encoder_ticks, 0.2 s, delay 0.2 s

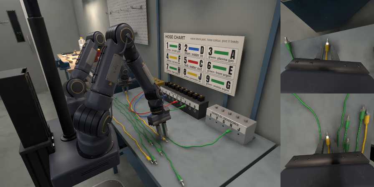R joints -42 47 -39 120 -24 31 120, 385 -208 26, 1 -34 -94, -100 -5 1, 22. L joints 12 38 -16 95 -45 34 84, 482 458 26, 9 33 -94, 96 -29 -1, 22. Torso joints 530. Base. Camera -25 -769 575, 43 81 -41, 87 -49 -7
1566,2578,1606,3410,1777,2402,3414,22,2181,2482,1861,3133,1537,2431,3008,22,530,0,0,2048

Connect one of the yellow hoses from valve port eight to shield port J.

1574,2598,1610,3410,1779,2380,3417,22,2183,2501,1853,3132,1534,2411,3021,22,530,0,0,2048
